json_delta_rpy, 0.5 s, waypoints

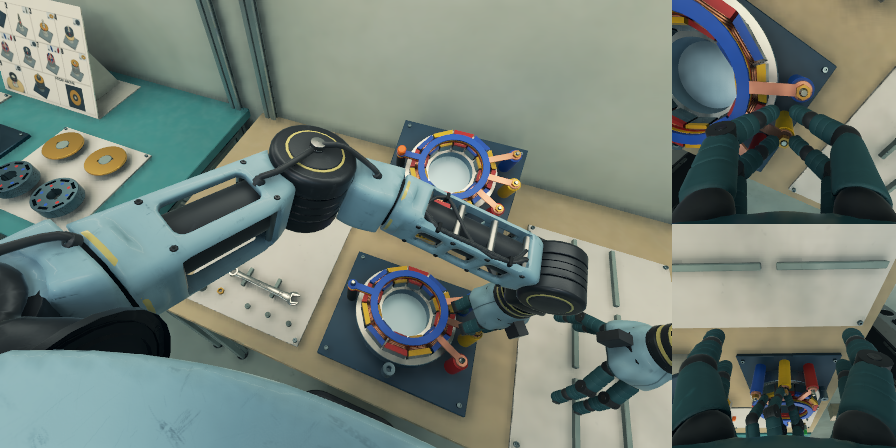R 351 -291 987, 0 26 -97, -100 1 0, 112, tips 19 -66 132, 19 66 131, -19 66 131, -19 -66 131. L 368 -142 971, 7 5 -100, 52 -86 0, 8, tips 19 13 131, 19 -12 131, -19 -13 131, -19 13 131. Base. Camera 119 23 1530, 51 21 -83, 38 -93 0

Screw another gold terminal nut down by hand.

{"right": {"position": {"x": 0.1, "y": 0.0, "z": -0.1}, "rotation": {"roll": -0.3, "pitch": -0.3, "yaw": -0.1}, "thumb": {"thumb_x": 0.1, "thumb_y": 0.1, "thumb_z": 0.0}, "index": {"index_x": 0.0, "index_y": -0.1, "index_z": 0.1}, "middle": {"middle_x": 0.0, "middle_y": -0.1, "middle_z": 0.1}, "ring": {"ring_x": 0.0, "ring_y": -0.6, "ring_z": 0.1}}, "left": {"position": {"x": -0.4, "y": 0.4, "z": 2.3}, "rotation": {"roll": 0.1, "pitch": 0.0, "yaw": 2.3}, "grip": 0.23, "thumb": {"thumb_x": 0.0, "thumb_y": 8.0, "thumb_z": 0.0}, "index": {"index_x": 0.0, "index_y": -9.0, "index_z": 0.0}, "middle": {"middle_x": 0.0, "middle_y": -4.2, "middle_z": -2.7}, "ring": {"ring_x": 0.0, "ring_y": 5.3, "ring_z": -2.1}}, "base": {"forward": 0.3, "left": 0.3, "turn_left": 0.0}}
